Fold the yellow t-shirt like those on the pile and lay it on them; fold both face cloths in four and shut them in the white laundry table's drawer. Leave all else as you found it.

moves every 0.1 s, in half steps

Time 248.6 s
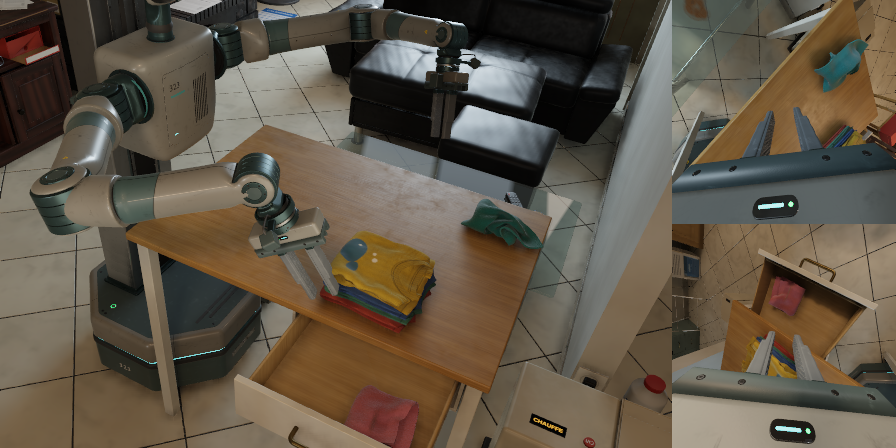C538 R505698452547588498413546515034e391661462 L584707615500591458549464421036e529663706

R465468544505482497500 L516498435508460512500
R466478545509484496500 L513500438508460512500
R466490550518492497500 L512498440505464511500
R469496553530502498500 L511498442503466508500
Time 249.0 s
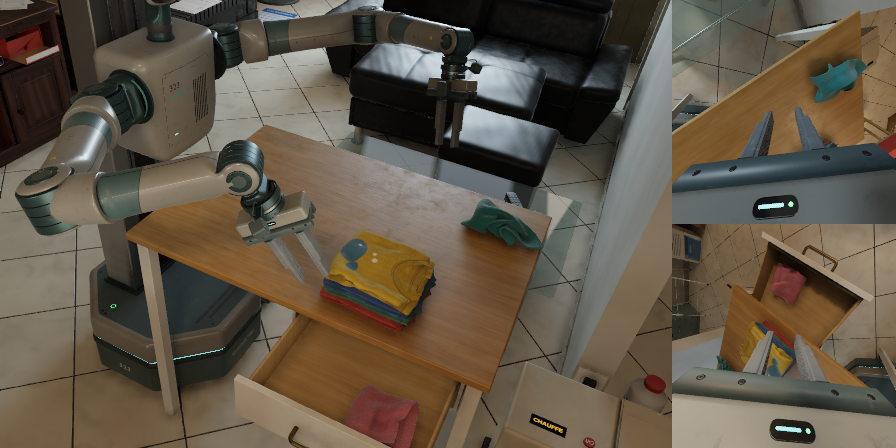C538 R499694459548587506413548510040e386661461 L587707604502593463568472432040e532661694

R473500563538510498500 L512498443502470506500
R476500570542512500500 L512502443502470503500
R479498582543512499500 L513504445503470505500
R483498587543512499500 L514506447503470505500
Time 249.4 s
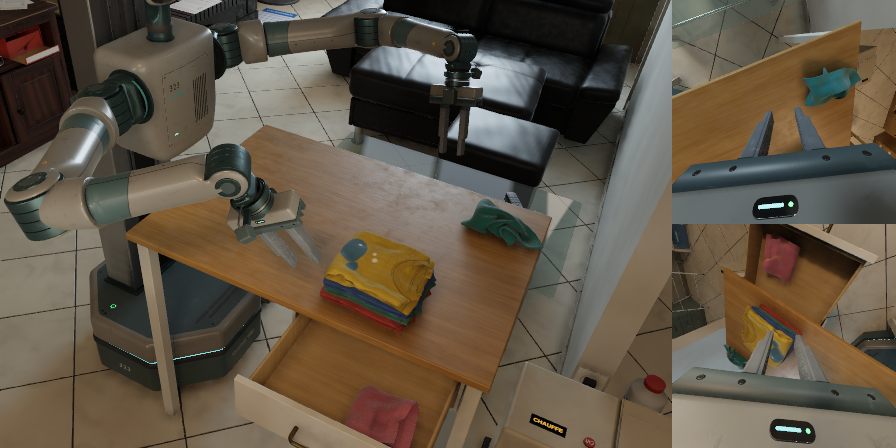C538 R496694469550584521414545525040e381664461 L589708595505594465579475445040e533659685

R485498598543512499500e479514498 L514508447502470503500
R489496607543514499500e479516498 L513510445501470504500
R492498615543514499500e482514498 L512514448501470504500
R496502624543512499500e482516498 L512514450501470504500
